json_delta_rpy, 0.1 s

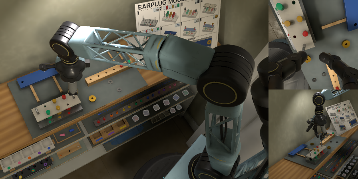R 659 162 138, 5 -3 -100, 78 -62 6, 24, tips 0 -25 176, 30 124 157, 0 23 178, -30 124 157. Camera 187 508 1108, 25 -44 -86, -74 -66 12

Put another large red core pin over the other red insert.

{"arm": {"position": {"x": -1.8, "y": -16.0, "z": -2.2}, "rotation": {"roll": 0.1, "pitch": 0.0, "yaw": 1.9}}}
